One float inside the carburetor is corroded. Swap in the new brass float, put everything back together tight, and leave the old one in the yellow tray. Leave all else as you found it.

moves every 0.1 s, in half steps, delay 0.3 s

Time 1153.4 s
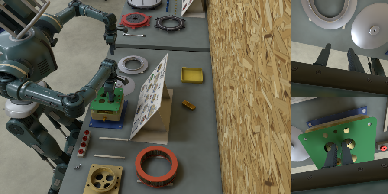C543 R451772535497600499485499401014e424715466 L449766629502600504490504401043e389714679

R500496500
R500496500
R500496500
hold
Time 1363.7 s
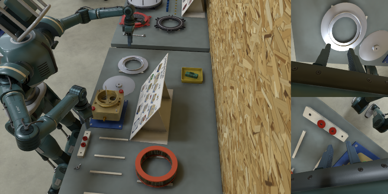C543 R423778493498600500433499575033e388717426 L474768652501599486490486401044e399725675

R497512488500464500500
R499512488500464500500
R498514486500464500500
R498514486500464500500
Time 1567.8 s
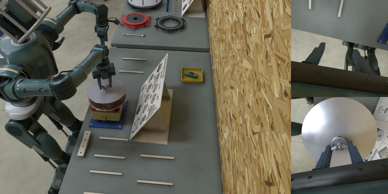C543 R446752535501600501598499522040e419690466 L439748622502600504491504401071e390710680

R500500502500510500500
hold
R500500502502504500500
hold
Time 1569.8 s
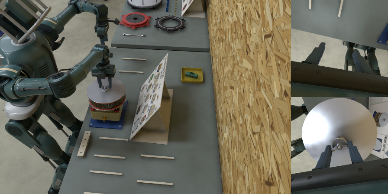C543 R446752535501600501599499484040e418688467 L439748622502600504491504401071e390710680

R500500500500502500516
hold
hold
hold
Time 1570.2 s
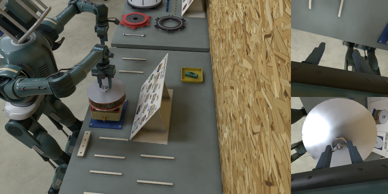C543 R446752535501600501598499480040e418688467 L439748622502600504491504401071e390710680

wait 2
R500498500
R500492500
R500486500
R500480500
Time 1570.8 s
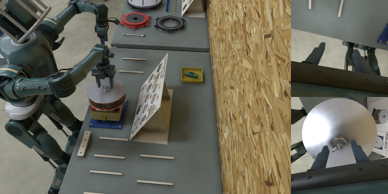C543 R446752535501600501598499479056e418688467 L439748622502600504491504401071e390710680

R500476500
R502472498
R499472494500496500500
R497474490500490500504
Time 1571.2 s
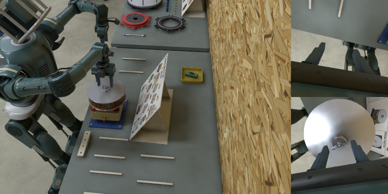C543 R446749535501600501598499479056e418686467 L439748622502600504491504401071e390710680

R494480483500482500500
R491484475500476500500
R488486469500470500500
R488486463500464500500
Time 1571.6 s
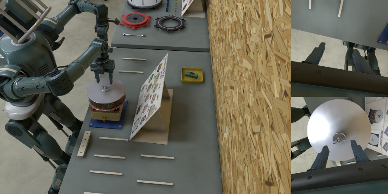C543 R446743534501600501598499483059e416684466 L439748622502600504491504401071e390710680

R487488461500462500500
R485490461500462500500
R483492460500464500500
R483492456500464500504
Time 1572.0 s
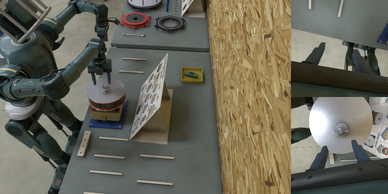C543 R443740527501600501600499505060e413684459 L439748622502600504491504401071e390710680

R480496450500464500500
R477500442498466500500
R476502436498466500500
R474504433500466502500
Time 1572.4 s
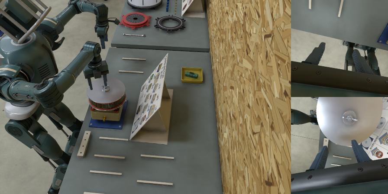C543 R440738518501600502594498534061e408686450 L439748622502600504491504401071e390710680

R474506431500466502500e449516445
R474506433500466500500
R472504433500466500504
R470506433498466500500
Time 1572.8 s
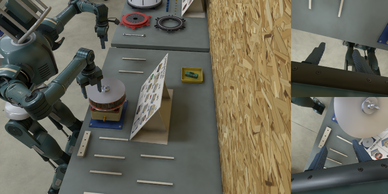C543 R434739502500600502580499560064e397691436 L439748622502600504491504401071e390710680

R472506433498466500500
R474504433500466500500
R474502433500466500500
R474504431498466500500
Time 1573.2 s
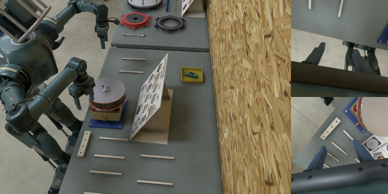C543 R429740489500600502564498577068e387695428 L439748622502600504491504401071e390710680

R474504431498466502500
R474504435500468502505
R477504440500470500500
R480504448500474500497
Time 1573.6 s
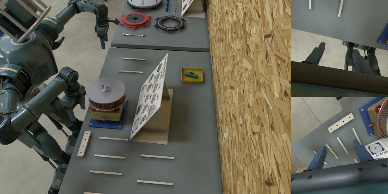C543 R423740474500600502542498591068e372701420 L439748622502600504491504401071e390710680

R486504463498482500500
R493502477498488500500
hold
hold
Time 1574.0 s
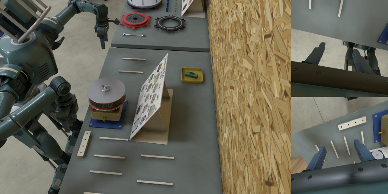C543 R418741461499600502520498598070e360706417 L439748622502600504491504401071e390710680

R500500500500500500500
hold
hold
hold
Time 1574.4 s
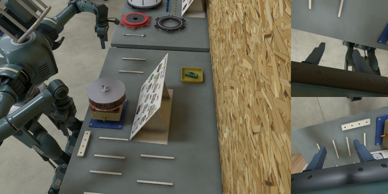C543 R417742458499600501515499599070e357707417 L439748622502600504491504401071e390710680

hold
hold
hold
hold
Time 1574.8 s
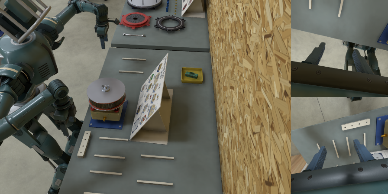C543 R417742458499600501515499599070e357707417 L439748622502600504491504401071e390710680

hold
hold
hold
hold
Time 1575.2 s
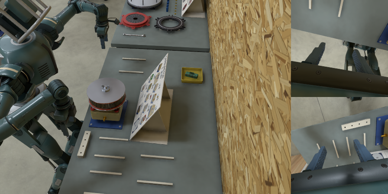C543 R417742458499600501515499599070e357707417 L439748622502600504491504401071e390710680

done
